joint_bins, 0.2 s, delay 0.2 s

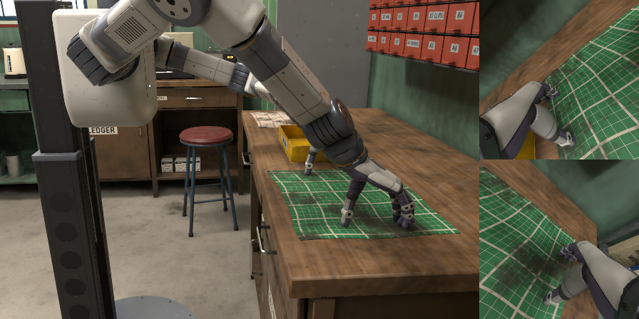R joints -54 131 15 97 63 -14 67, 591 -389 875, 1 0 -100, 100 5 1, 90, tips 15 -6 124, 21 99 125, 4 99 125, -12 100 122, -28 100 105. L joints 70 0 -83 81 32 -87 81, 577 -113 875, 1 0 -100, -100 -5 -1, 90, tips 15 6 124, 21 -99 125, 4 -100 125, -12 -100 122, -28 -100 105. Torso joints 673. Base. Camera 304 -1077 1236, 5 95 -32, 100 -5 -1

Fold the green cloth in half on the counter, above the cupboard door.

128 128 128 128 128 128 128 223 128 132 128 128 124 128 128 124 128 128 124 128 128 127 129 128 128 128 128 128 128 128 222 128 124 128 128 132 128 128 133 128 128 132 128 128 129 128 128 128 128 128
